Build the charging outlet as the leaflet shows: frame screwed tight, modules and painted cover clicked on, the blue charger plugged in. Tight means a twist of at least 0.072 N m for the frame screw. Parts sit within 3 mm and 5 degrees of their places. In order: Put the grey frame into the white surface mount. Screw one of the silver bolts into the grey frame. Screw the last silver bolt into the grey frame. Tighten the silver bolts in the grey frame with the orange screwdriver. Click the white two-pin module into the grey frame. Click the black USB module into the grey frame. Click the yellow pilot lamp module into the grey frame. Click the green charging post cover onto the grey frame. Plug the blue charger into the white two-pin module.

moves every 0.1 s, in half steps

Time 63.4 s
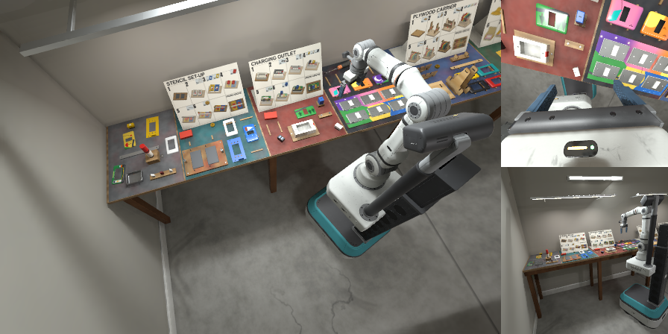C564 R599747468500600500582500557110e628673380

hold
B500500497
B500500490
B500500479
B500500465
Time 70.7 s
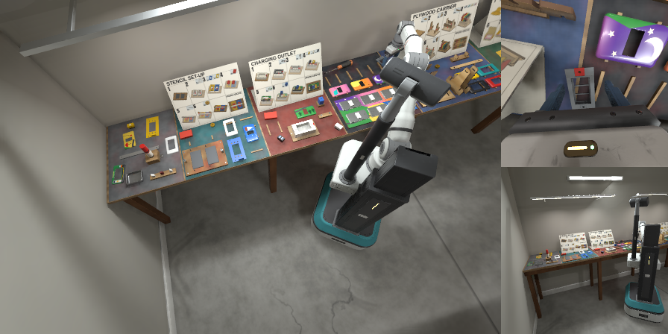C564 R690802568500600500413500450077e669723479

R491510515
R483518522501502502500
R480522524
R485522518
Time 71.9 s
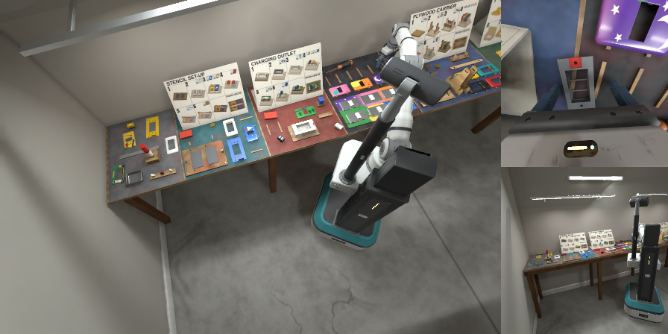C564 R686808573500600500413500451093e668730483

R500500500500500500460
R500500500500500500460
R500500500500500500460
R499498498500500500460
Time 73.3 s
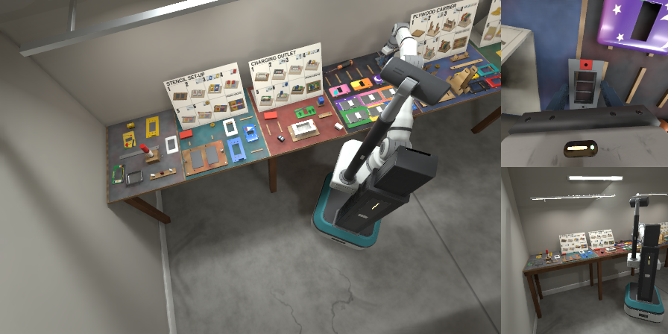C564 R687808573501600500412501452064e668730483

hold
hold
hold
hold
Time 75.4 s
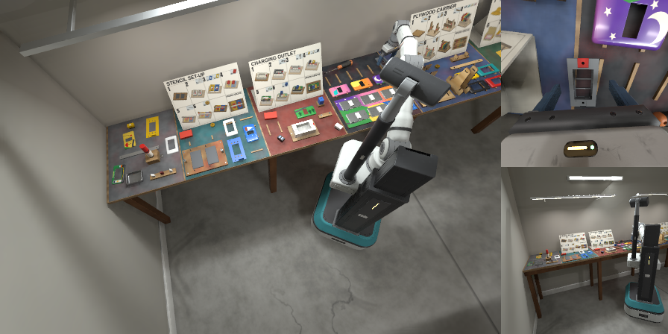C564 R687805573500600500409500459089e668729483

R504524500500516500500
hold
R500506500
hold
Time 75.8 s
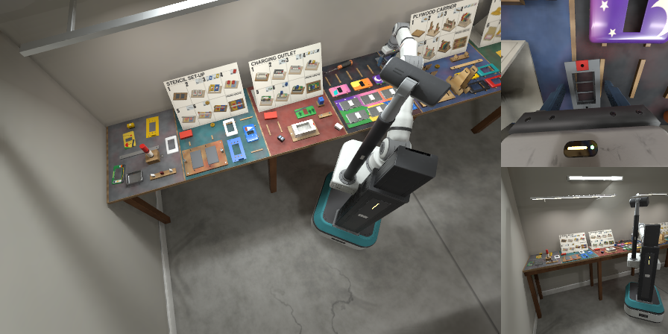C564 R687808573500600500406500465076e668731483

hold
R500498500500500500460
R500498500500500500460
R500498500500500500460
R500500500500500500460
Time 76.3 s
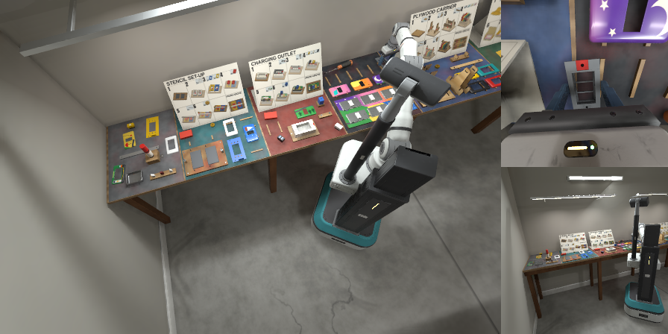C564 R687808573500600500406500465059e668731483

R500500500500500500460
R500500500500500500490
R500500500500500500490
R500500500500500500490
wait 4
R499482498500498500500
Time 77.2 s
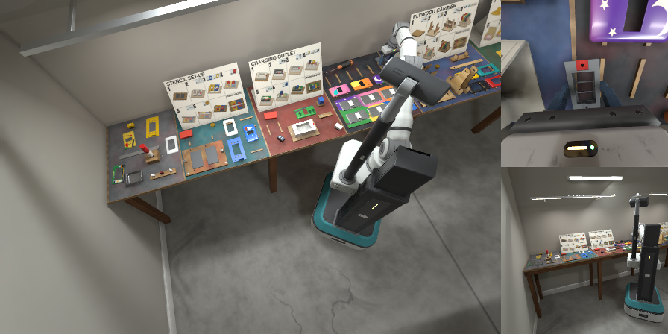C564 R687808573500600500406500465058e668731484

R498458497500496500500
R485422488500492500500
R470402474500486500500
R442404451500476500500
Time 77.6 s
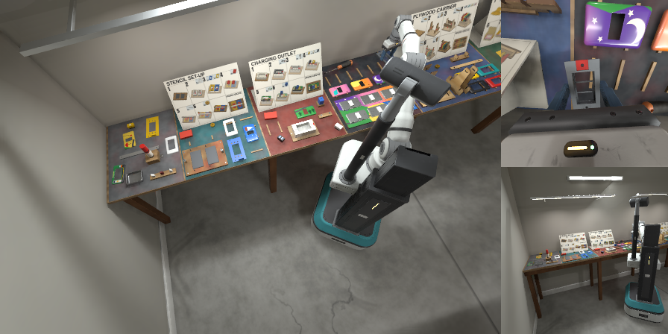C564 R683793570500600500409500458058e666724480

R420424432500468500500
R402454417500464500500
R394476412498466501500
R391492410498468501500
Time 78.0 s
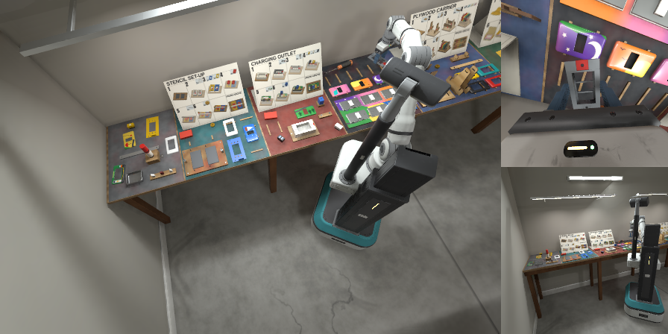C564 R664784554500600500421500438058e657702465

R391498410498470501500
R391500410498470501500
R392500409498470501500
R392500412498470501500
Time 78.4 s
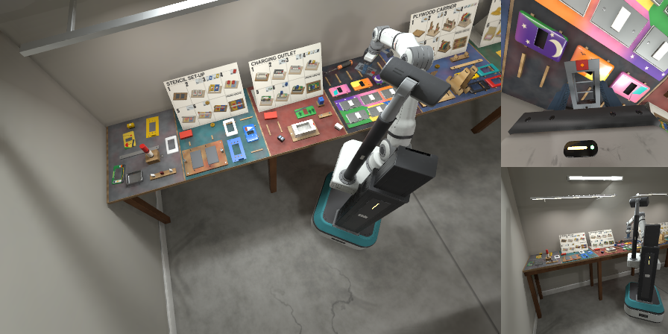C564 R642784535500600500436500423058e647690451

R392500412500468500500
R392500412500468500500
R391500410498470501500
R393498411498470501500
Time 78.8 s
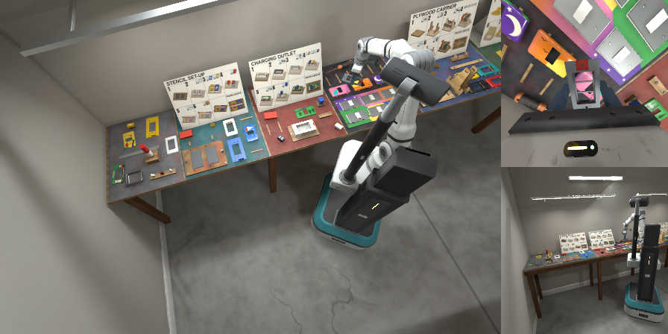C564 R620784517500600500454500411058e640683437

R392500412498470501500
R392500412499470503500
R392500412499470503500
R392498412498470501500
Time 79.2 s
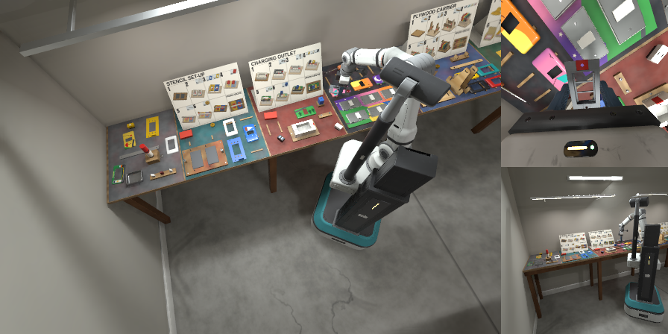C564 R599784499500600500474500403058e634679427

R390498413500470500500
R390498413498470501500
R389500411498470501500
R390500413498470501500
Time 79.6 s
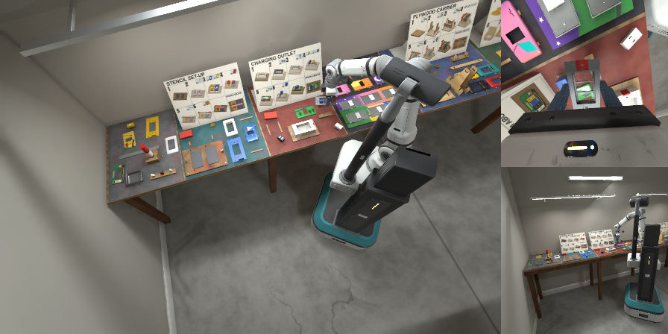C564 R577784481501600500495500400058e629678419

R389500411498468501500
R390502413499466503500
R391510414499466503500
R402524424498472501500
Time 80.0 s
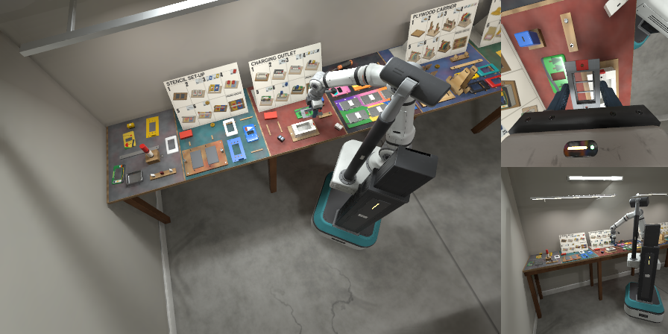C564 R556786464500600500518500402058e622679415

R419536437498480501500
R446542458498488501500
R470540478
R487526494
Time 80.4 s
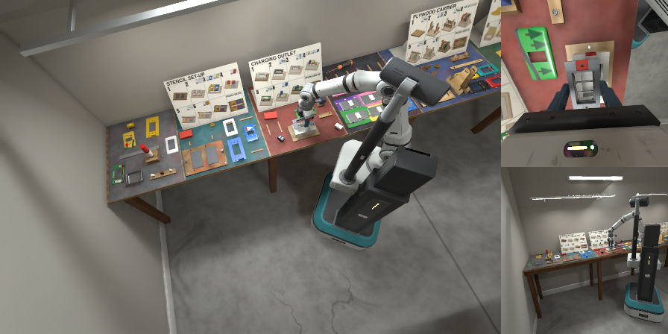C564 R546794456500600500525500403058e613682416

R496510500
hold
hold
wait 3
R507504484506502499500
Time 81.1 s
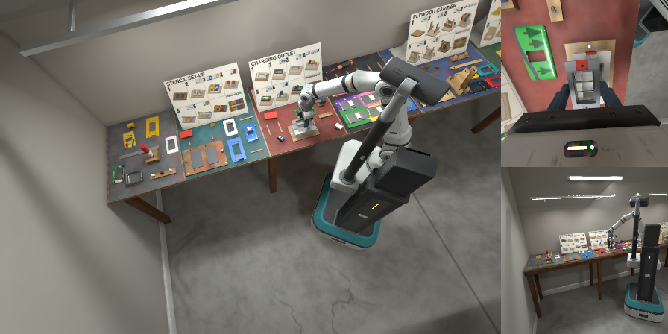C564 R546794456500600500525500403058e613682416

R514508470510502496500
R514508473516500495500
R506508491517500494500
R501510502513500494500
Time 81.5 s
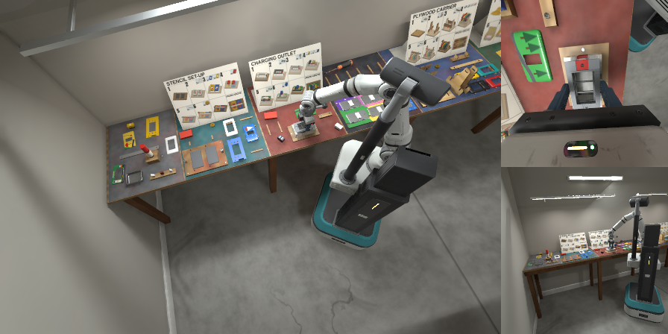C564 R548796452503600509525508403058e614681413

R500510500507500496500
R499506498
R496502498501500502500
R497504499498500508500
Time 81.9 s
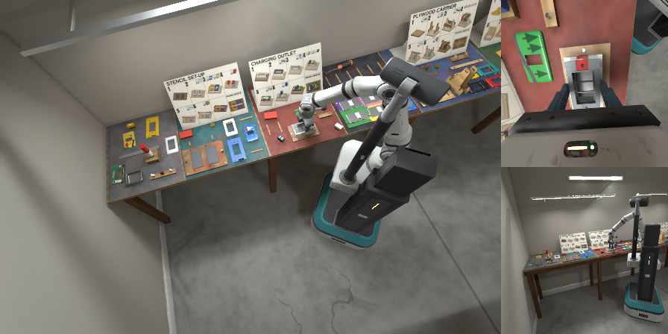C564 R548797452504599512525511404058e612681412

R500504500497500514500
R501504497497500514500
R502502496496500505500
R502502499489500497500
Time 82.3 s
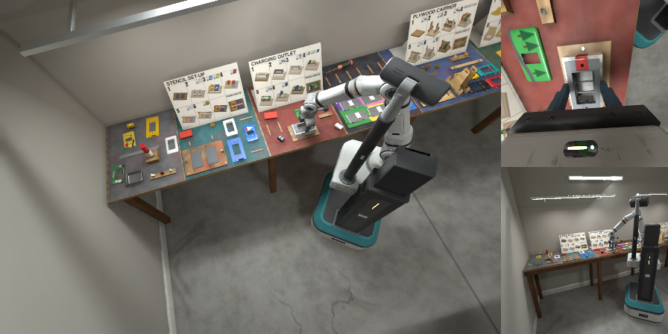C564 R548798452497599510524511404058e615680412

R502506499480500494500
R500508500481500495500
R500510500
hold
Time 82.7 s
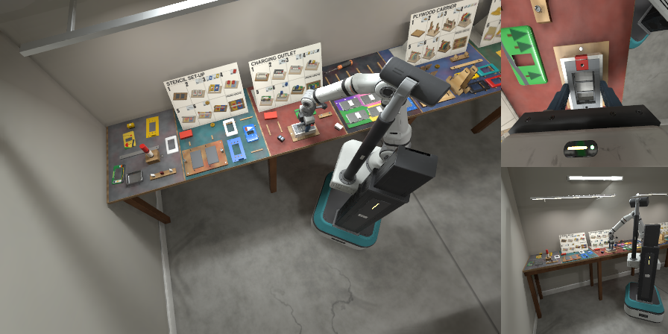C564 R548799452500600500525500403058e612682416

hold
R500504500500500500514
R500504500500500500509
hold
